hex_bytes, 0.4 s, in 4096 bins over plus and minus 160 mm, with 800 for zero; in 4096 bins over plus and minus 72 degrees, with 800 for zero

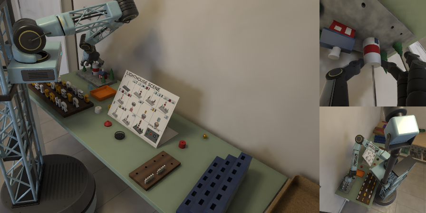R -424 842 1857, 5 81 58, -97 -9 21, 42, tips 0 -34 176, 30 95 177, 0 31 178, -30 106 171. Base. Camera 951, 4 54 84, 100 -8 0

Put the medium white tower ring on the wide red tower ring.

8047FE80980A7FD809B6F8007838158008008008008B18268007E580A800800800
